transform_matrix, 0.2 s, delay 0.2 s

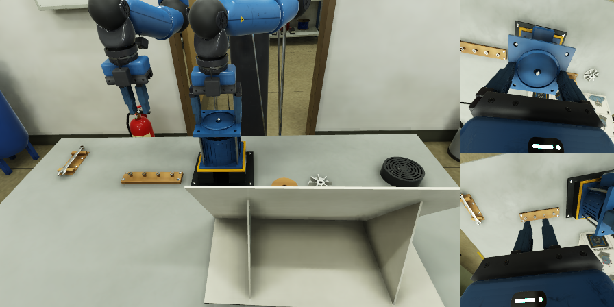R 451 -281 201, 0 0 -100, 0 100 0, 23. L 468 -82 178, 1 0 -100, 2 100 0, 88. Camera 1042 -4 525, -78 -7 -63, -5 100 -6
right matrix: -1.000 -0.003 0.002 0.451 -0.003 1.000 0.000 -0.281 -0.002 0.000 -1.000 0.201; gripper: 0.023
left matrix: -1.000 0.017 0.007 0.468 0.017 1.000 -0.002 -0.082 -0.007 -0.001 -1.000 0.178; gripper: 0.088

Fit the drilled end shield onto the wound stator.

right matrix: -1.000 -0.003 0.003 0.450 -0.003 1.000 0.000 -0.281 -0.003 0.000 -1.000 0.201
left matrix: -1.000 0.017 0.008 0.468 0.017 1.000 -0.002 -0.082 -0.008 -0.002 -1.000 0.174; gripper: 0.082
